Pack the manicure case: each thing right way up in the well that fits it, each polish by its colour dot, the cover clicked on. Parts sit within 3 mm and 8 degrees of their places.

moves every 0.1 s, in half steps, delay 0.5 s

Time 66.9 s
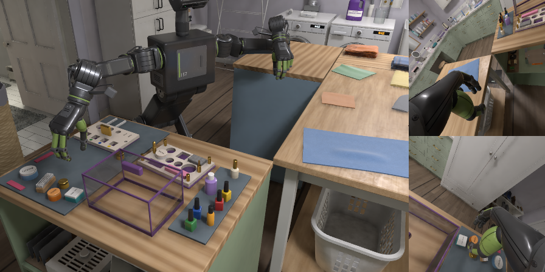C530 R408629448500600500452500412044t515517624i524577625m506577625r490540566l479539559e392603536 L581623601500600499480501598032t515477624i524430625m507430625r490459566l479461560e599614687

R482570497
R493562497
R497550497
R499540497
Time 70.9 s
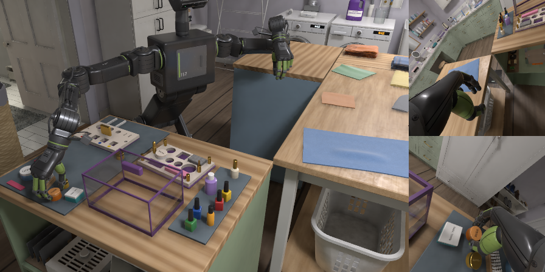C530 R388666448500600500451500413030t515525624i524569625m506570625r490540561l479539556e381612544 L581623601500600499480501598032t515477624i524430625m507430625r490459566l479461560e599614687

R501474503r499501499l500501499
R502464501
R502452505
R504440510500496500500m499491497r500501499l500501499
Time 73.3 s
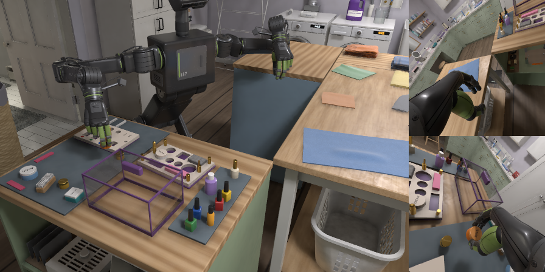C530 R419647495500600500539499408030t515525624i524569625m506570625r490542556l478542551e360613573 L580623601500600499480501598032t515477624i524430625m507430625r490459566l479461560e599614686

R574494526500466500500
R574494524500466500500
R576496525501466498500
R576498525501466498500
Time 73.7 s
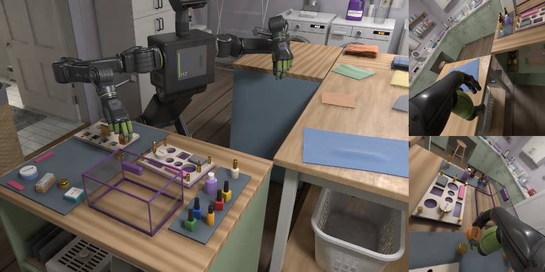C530 R434647502500600500561500420030t515525624i524569625m506570625r490542556l478542551e361612570 L581623601500600499480501598032t515477624i524430625m507430625r490459566l479461560e599614686

R576500525500466500500
R574504524500468500500
R563520520499472497500
R542542513499482497500
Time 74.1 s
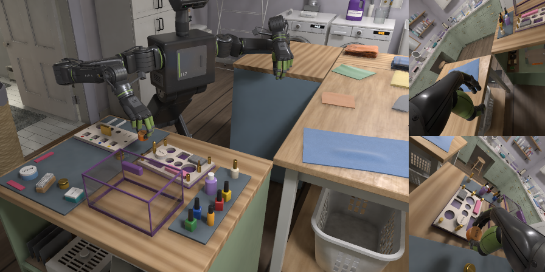C530 R450646507500600500579500439030t515525624i524569625m506570625r490542556l478542551e366610561 L581623601500600499480501598032t515477624i524430625m507430625r490459566l479461560e599614686

R522552509500490500500
R506548507
R500536504
R498524504
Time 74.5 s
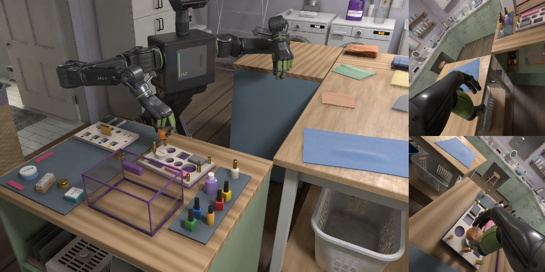C530 R466647513500600500592500461030t515525624i524569625m506570625r490542556l478542551e374609551 L581623601500600499480501598032t515477624i524430625m507430625r490459566l479461560e599614686

R499512502
hold
hold
hold
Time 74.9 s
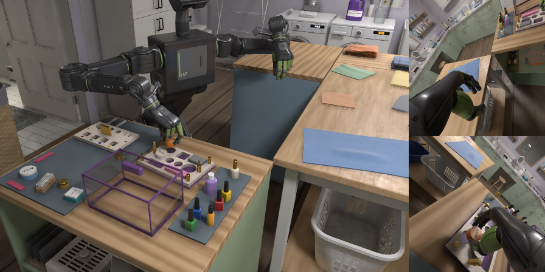C530 R471658514500600500595500467030t515525624i524569625m506570625r490542556l478542551e377610547 L581623601500600499480501598032t515477624i524430625m507430625r490459566l479461560e599614686

hold
hold
hold
hold
R498500499
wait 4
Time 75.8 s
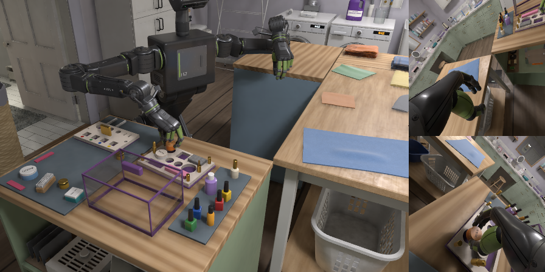C530 R471661514500600500594500467030t515525624i524569625m506570625r490542556l478542551e377611547 L581623601500600499480501598032t515477624i524430625m507430625r490459566l479461560e599614686

R498500504
R498502506
R498502506
R498502506t500519495m501491498r500501500
R498504504
R499504502
R499504502
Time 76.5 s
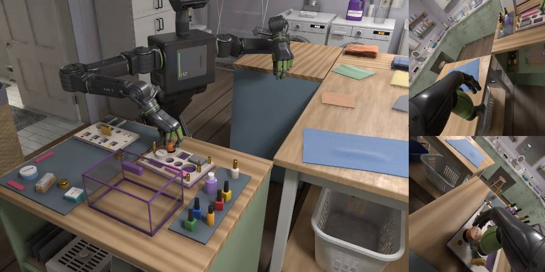C530 R471661514500600500594500467030t515525624i524569625m506570625r490542556l478542551e377611548 L581623601500600499480501598032t515477624i524430625m507430625r490459566l479461560e599614686

R501504503
R499504502
R500504500t503519495
R500506500
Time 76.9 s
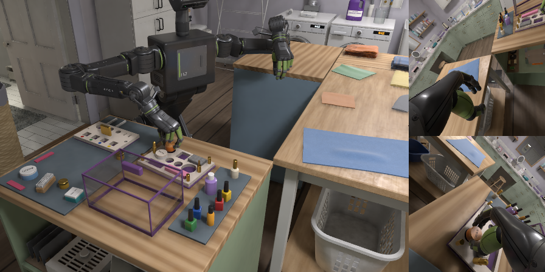C530 R470662515500600500594500467030t513525624i524569625m507570626r490543556l478542551e376611548 L581623601500600499480501598032t515477624i524430625m507430625r490459566l479461560e599614686

R499504502
R499504502
R499504502
R499502502
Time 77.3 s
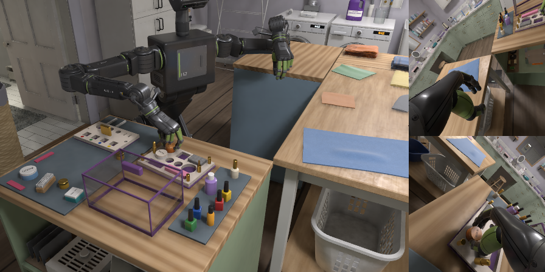C530 R470663515500600500594500467030t513525624i524569625m507571626r490543556l478542551e376611548 L581623601500600499480501598032t515477624i524430625m507430625r490459566l479461560e599614686

R499500502t504519495m499490496
R499500502
hold
hold
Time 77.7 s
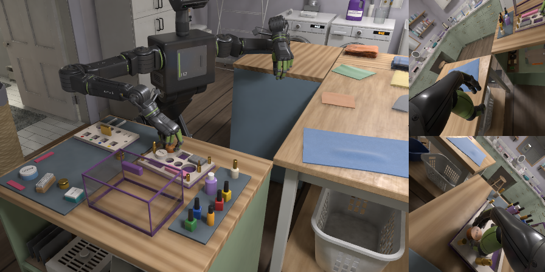C530 R470665515500600500594500467030t513525624i524569625m507571626r490543556l478542551e377611548 L581623601500600499480501598032t515477624i524430625m507430625r490459566l479461560e599614686

Rt501515496i499494498m500493498
Rt500505499i500498500m500498500
Rt500499500i500501500m500501500
Rt500497500i500503500m500503500
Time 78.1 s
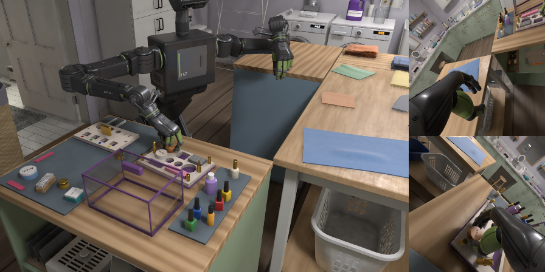C530 R470666515500600500594500467030t515525624i524569625m506570625r490543556l478542551e376611548 L581623601500600499480501598032t515477624i524430625m507430625r490459566l479461560e599614686

Rt500495500i500505500m500505500
Rt500494500i500506500m500505500r500498503l500499504
Rt500496500i500503500m500503500r500498506l500499503
Rr500499504l501498506
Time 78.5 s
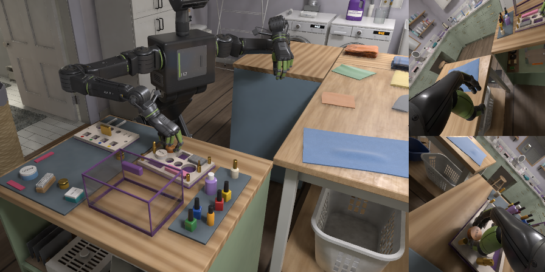C530 R470666515500600500594500467030t515525624i524569625m506570625r490543556l478542551e376611548 L581623601500600499480501598032t515477624i524430625m507430625r490459566l479461560e599614686

Rr500500502l500499503
R499488502r500500502l500500503
R499478502l500500502
R499472502r500500502
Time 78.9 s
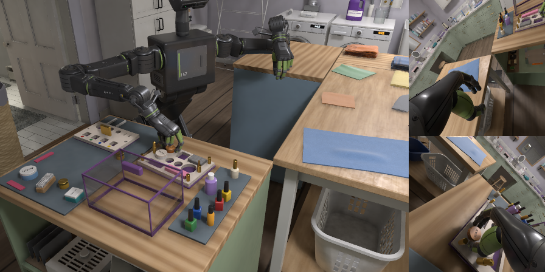C530 R470666515500600500594500467040t515520624i524574625m506575626r490543557l478541552e376611548 L581623601500600499480501598032t515477624i524430625m507430625r490459566l479461560e599614686

R500468500r500500502
R500470500r500500502l500500501
R499478502r500500502
R499488502
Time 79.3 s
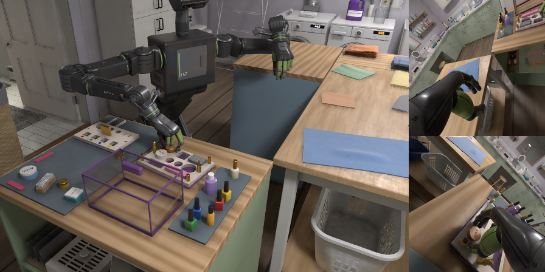C530 R470665515500600500594500467043t515518624i524575625m506576626r490541561l478540557e376611548 L581623601500600499480501598032t515477624i524430625m507430625r490459566l479461560e599614686

Rr500499502l501500501
Rr500499501
hold
hold
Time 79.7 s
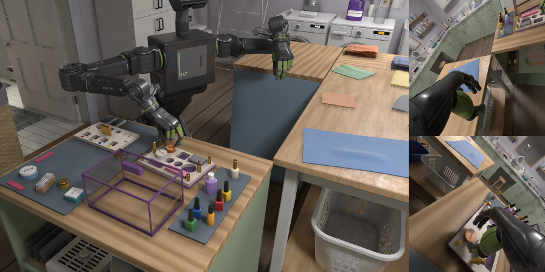C530 R470659515500600500594500467043t515518624i524575625m506576626r490541564l478539558e376611548 L581623601500600499480501598032t515477624i524430625m507430625r490459566l479461560e599614686

R500492500
R498482499
R498470499
R494462500500502500500i500501500
R481462494500510500500
R464466487500518500500t500499500m500501500
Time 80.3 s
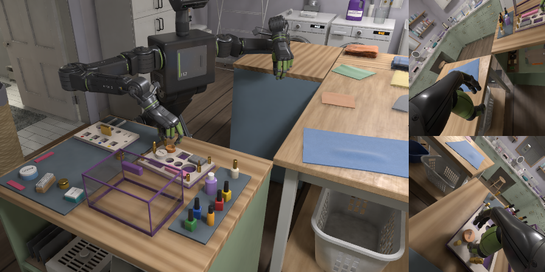C530 R470657515500600500594500467043t515518624i524575625m506576626r490540566l479539560e376610548 L581623601500600499480501598032t515477624i524430625m507430625r490459566l479461560e599614686

R449480483500526500500
R439494479500530500500t500498500i500501500m500501500
R434500477500532500500
R433500479500534500500i500502500m500501500e471510540 Le498500499
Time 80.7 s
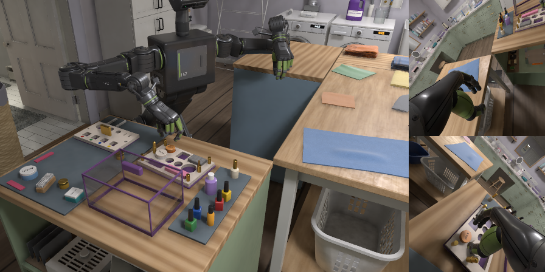C530 R470652515500600500594500467043t515518624i524576625m506576626r490540566l479539560e376610548 L581623601500600499480501598032t515477624i524430625m507430625r490459566l479461560e599614686

R433500479500534500500t500499500e473512539
R434498477499534502500t500499500m500502500e478510537 Le498500499
R434496477499534502500
R434496477500532500500t500498500i500501500
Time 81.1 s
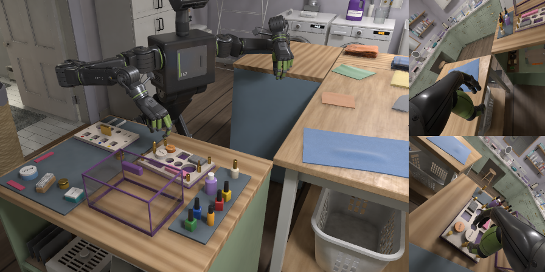C530 R459648511500600500587500450045t515517624i524576625m506577626r490540566l479539560e370609555 L581623601500600499480501598032t515477624i524430625m507430625r490459566l479461560e599614686

R434498477500532500500
R434496475499534502500i500502500m500501499
R437496470501534503500t500499500
R439498464500532500500t500499500m500501500
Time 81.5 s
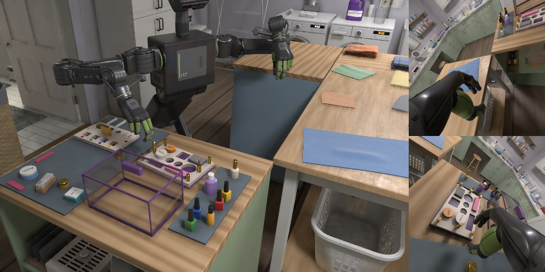C530 R444648505500600500571500429048t515516624i524578625m506578626r490540566l479539560e364611564 L581623601500600499480501598032t515477624i524430625m507430625r490459566l479461560e599614686

R443500459500532500500e501506503
R447500455499534502500t500499500i500501500m500501500
R456498445499534502500m500501500
R460502438499534502500
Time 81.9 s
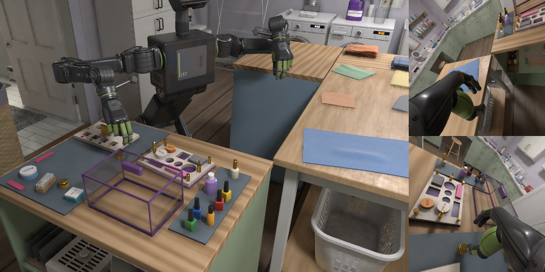C530 R430647500500600500551500414050t515514624i524579625m506579625r490540566l479539560e361612571 L580623601500600499480501598032t515477624i524430625m507430625r490459566l479461560e599614686

R466500430500532500500
R469500422500532500500
R474500416499532502500
R479500414497530501500
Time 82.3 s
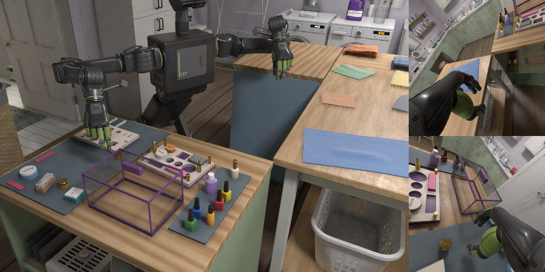C530 R417647491500600500527500404052t515513624i524580625m506581625r490540566l479539560e361612571 L580623601500600499480501598032t515477624i524430625m507430625r490459566l479461560e598614687

R485500416497530501500
R487500417499528502500
R490508429499524502500
R495518444497520501500
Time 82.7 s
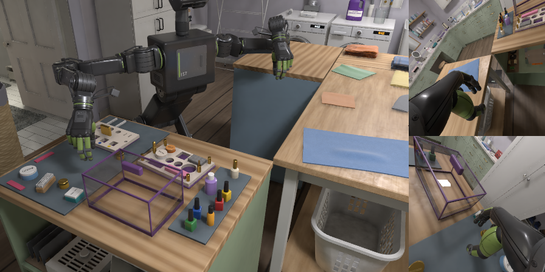C530 R408648475501600501502501400053t515513624i524581625m506581625r490540566l479539560e365611562 L580623601500600499480501598032t515477624i524430625m507430625r490459566l479461560e598614687

R499528465497512501500
R502532484
R502526496
R504516502
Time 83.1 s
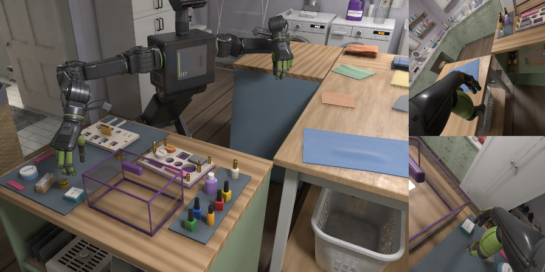C530 R404649456500600501480501402053t515513624i524581625m506581625r490540566l479539560e376609549 L581623601501600499480501598032t515477624i524430625m507430625r490459566l479461560e598614687

hold
hold
R501496503
hold
